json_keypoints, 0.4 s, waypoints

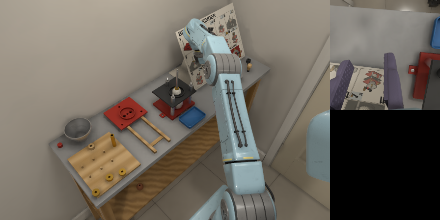R 535 -437 960, -46 -13 -88, -27 96 0, 42. Base. Camera 19 331 1705, 49 -46 -74, -69 -73 0
{"arm": {"points": [590.6, -421.2, 1065.3, 543.8, -466.6, 959.8, 526.7, -406.6, 960.1]}, "base": [0.0, 0.0, 0.000]}

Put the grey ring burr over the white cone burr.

{"arm": {"points": [557.8, -482.6, 1028.4, 541.1, -557.9, 926.0, 481.5, -490.2, 925.6]}, "base": [-0.1, 0.0, 0.000]}
